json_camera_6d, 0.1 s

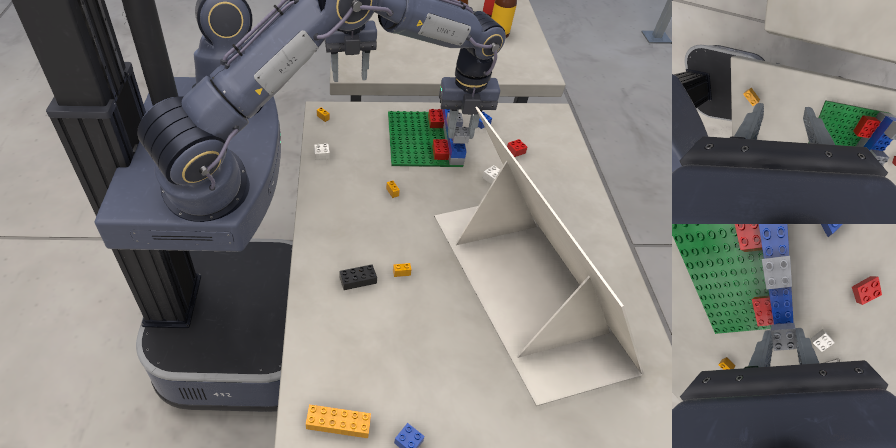R 267 -197 1202, 0 67 74, 100 2 -2, 30. L 32 -347 1308, 1 67 74, 100 -7 6, 55. Base. Camera 851, 0 -67 -75
{"right": {"position": [0.267, -0.197, 1.202], "rotation": [0.032, -0.743, 0.669, 0.999, 0.021, -0.024], "gripper": 0.030}, "left": {"position": [0.032, -0.347, 1.308], "rotation": [-0.091, -0.740, 0.667, 0.996, -0.072, 0.056], "gripper": 0.055}, "base": [0.000, 0.000, 0.000]}

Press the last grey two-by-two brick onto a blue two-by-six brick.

{"right": {"position": [0.268, -0.190, 1.209], "rotation": [0.022, -0.747, 0.664, 1.000, 0.010, -0.021], "gripper": 0.000}, "left": {"position": [0.032, -0.347, 1.307], "rotation": [-0.091, -0.740, 0.666, 0.996, -0.072, 0.056], "gripper": 0.055}, "base": [0.000, 0.000, 0.000]}
